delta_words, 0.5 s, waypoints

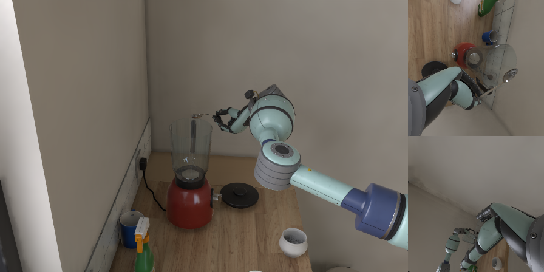R 827 478 1017, -97 -8 -24, -24 8 97, 96, tips 15 -12 123, 21 106 124, 4 106 125, -13 107 122. L 66 597 1236, -68 10 72, 17 -94 29, 0, tips 15 -41 124, 24 -53 125, 6 -53 125, -10 -43 56. Camera 1876, 1 48 88, 100 -3 0

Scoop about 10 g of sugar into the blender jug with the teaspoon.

R right 0 tipaway 0t500500500 L left 1 up 5 tipaway 4 tipright 3t500486494i497509496m500506497r500500500
